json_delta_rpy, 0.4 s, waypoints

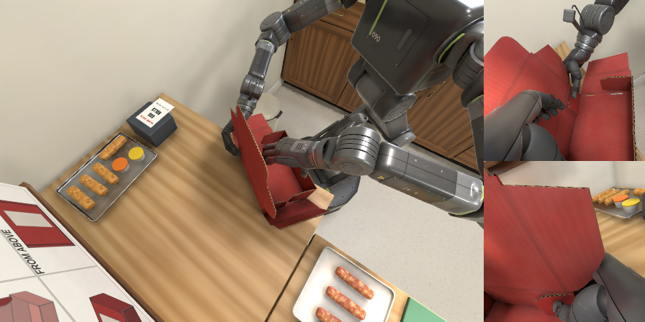R 566 88 909, 0 84 -54, 100 -1 -3, 1, tips 15 34 122, 20 50 125, 4 51 124, -11 52 120, -27 48 109. L 476 214 1000, 4 -5 -100, -60 80 -6, 96, tips 15 9 124, 21 -103 125, 4 -102 125, -12 -101 122, -27 -97 106. Base. Camera 682 444 1539, -15 -45 -88, -94 34 -1

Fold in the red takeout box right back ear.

{"right": {"position": {"x": -1.3, "y": 0.6, "z": -6.7}, "rotation": {"roll": -0.5, "pitch": 0.3, "yaw": -0.1}, "grip": 0.00, "thumb": {"thumb_x": 2.9, "thumb_y": 22.8, "thumb_z": -9.5}, "index": {"index_x": -0.1, "index_y": -17.3, "index_z": -8.7}, "middle": {"middle_x": 0.5, "middle_y": -9.1, "middle_z": -4.6}, "ring": {"ring_x": 0.0, "ring_y": -3.1, "ring_z": -1.0}, "little": {"little_x": 0.1, "little_y": 0.0, "little_z": 0.0}}, "left": {"position": {"x": -20.0, "y": 81.4, "z": 24.1}, "rotation": {"roll": -12.0, "pitch": -0.8, "yaw": 29.4}, "thumb": {"thumb_x": 0.4, "thumb_y": 3.0, "thumb_z": -0.5}, "index": {"index_x": -0.1, "index_y": -2.4, "index_z": 0.0}, "middle": {"middle_x": 0.0, "middle_y": -3.4, "middle_z": -0.2}, "ring": {"ring_x": 0.0, "ring_y": -5.4, "ring_z": -0.6}, "little": {"little_x": -0.9, "little_y": -7.1, "little_z": -3.5}}}
